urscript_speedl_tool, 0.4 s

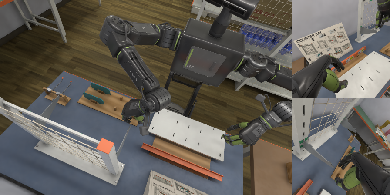R 18 609 285, 19 98 4, -94 17 29, 32, tips 15 23 124, 24 70 125, 7 70 125, -10 40 66, -21 39 60. L 441 616 247, -31 91 26, 58 -4 81, 32, tips 15 -23 124, 24 -70 125, 6 -70 125, -10 -40 66, -22 -39 59. Base. Camera 1632, 9 83 56, 99 -11 0

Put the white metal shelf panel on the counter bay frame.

speedl(in_tool([-0.087, -0.022, 0.024, 0.29, 0.05, 0.01]), a=5) # right
rq_move(170) # right
set_thumb([0.000, 0.000, 0.000]) # right
set_index([0.000, 0.000, 0.000]) # right
set_middle([0.000, 0.000, 0.000]) # right
set_ring([0.000, 0.000, 0.000]) # right
set_little([0.000, 0.000, 0.000]) # right
speedl(in_tool([-0.033, 0.012, 0.009, -0.11, 0.21, -0.59]), a=5) # left
rq_move(171) # left
set_thumb([0.000, 0.000, 0.000]) # left
set_index([0.000, 0.000, 0.000]) # left
set_middle([0.000, 0.000, 0.000]) # left
set_ring([0.000, 0.000, 0.000]) # left
set_little([0.000, 0.000, 0.000]) # left
set_base([0.000, 0.000, 0.000])
